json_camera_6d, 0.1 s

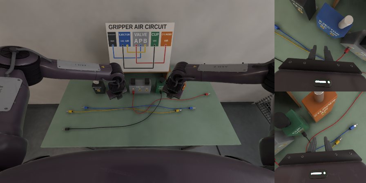R 223 24 719, 18 29 94, 85 43 -30, 25. L -137 28 721, -17 29 94, 86 -43 29, 25. Base. Head 0 56. Camera 708, 0 -56 -83
{"right": {"position": [0.223, 0.024, 0.719], "rotation": [0.492, -0.855, 0.166, 0.852, 0.433, -0.295], "gripper": 0.025}, "left": {"position": [-0.137, 0.028, 0.721], "rotation": [-0.486, -0.857, 0.171, 0.857, -0.428, 0.288], "gripper": 0.025}, "base": [0.000, 0.000, 0.000], "head": [0.000, 0.969]}

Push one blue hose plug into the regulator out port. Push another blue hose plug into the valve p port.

{"right": {"position": [0.248, 0.034, 0.718], "rotation": [0.654, -0.751, 0.097, 0.718, 0.575, -0.392], "gripper": 0.025}, "left": {"position": [-0.180, 0.038, 0.721], "rotation": [-0.648, -0.755, 0.102, 0.725, -0.571, 0.387], "gripper": 0.025}, "base": [0.000, 0.000, 0.000], "head": [0.000, 0.969]}
